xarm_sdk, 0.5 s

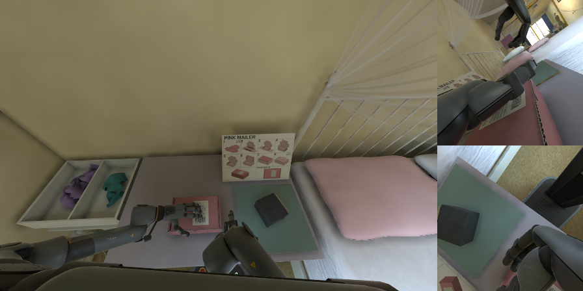R 294 -45 968, 90 -5 -44, -44 -20 -87, 31, tips 15 13 124, 25 61 125, 6 60 124, -14 62 121. L 333 158 827, 8 -45 -89, -27 85 -46, 21, tips 101 -69 63, 29 -106 123, 6 -107 125, -18 -107 121. Base. Head 3 48. Camera 128 4 1597, 67 3 -74, 5 -100 0
right.set_servo_cartesian([293.6, -44.5, 968.5, -116.7, -11.6, -87.3])
right.set_gripper_position(277)
right.move_thumb(15.0, 12.6, 123.6)
right.move_index(24.7, 60.8, 125.1)
right.move_middle(5.6, 60.0, 124.4)
right.move_ring(-13.9, 62.1, 121.0)
left.set_servo_cartesian([332.8, 157.9, 827.2, -152.8, -3.2, -163.9])
left.set_gripper_position(189)
left.move_thumb(101.3, -68.8, 63.4)
left.move_index(29.1, -106.4, 123.3)
left.move_middle(5.6, -106.7, 124.6)
left.move_ring(-18.0, -107.0, 121.3)
base.move(0.0, 0.0, 0.0)
head.move(3.0, 48.1)

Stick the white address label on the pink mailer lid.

right.set_servo_cartesian([293.8, -44.7, 968.3, -116.7, -11.6, -87.3])
right.set_gripper_position(278)
right.move_thumb(15.1, 12.4, 123.6)
right.move_index(24.6, 60.8, 125.1)
right.move_ring(-14.3, 62.6, 121.0)
left.set_servo_cartesian([334.5, 157.0, 827.2, -152.2, -2.8, -164.0])
left.move_thumb(101.6, -69.1, 63.7)
left.move_index(29.1, -105.9, 124.3)
left.move_middle(5.6, -106.9, 125.0)
left.move_ring(-17.9, -106.9, 120.6)
head.move(3.2, 48.0)
